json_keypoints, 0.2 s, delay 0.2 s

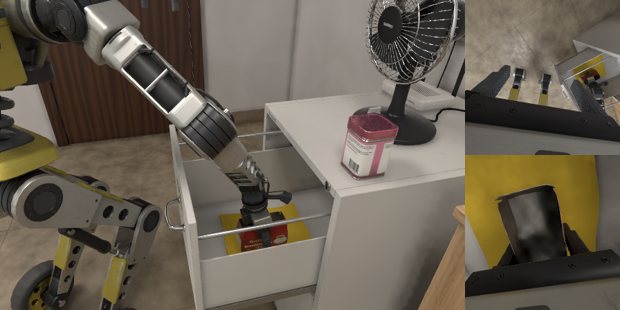R 280 -483 47, 14 -14 -98, -70 -71 0, 65. L 466 -14 607, 0 0 -100, 0 -100 0, 110. Camera -366 -773 767, 72 44 -53, 52 -86 -1
{"right": {"points": [262.7, -466.1, 164.7, 309.6, -453.0, 47.1, 249.7, -513.3, 47.1]}, "left": {"points": [465.7, -14.3, 726.5, 465.8, -79.3, 606.5, 465.8, 50.7, 606.5]}}

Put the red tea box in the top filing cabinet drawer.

{"right": {"points": [263.7, -466.8, 148.2, 309.2, -455.2, 30.6, 252.0, -512.9, 30.8]}, "left": {"points": [465.7, -14.2, 726.5, 465.7, -79.2, 606.6, 465.7, 50.8, 606.5]}}
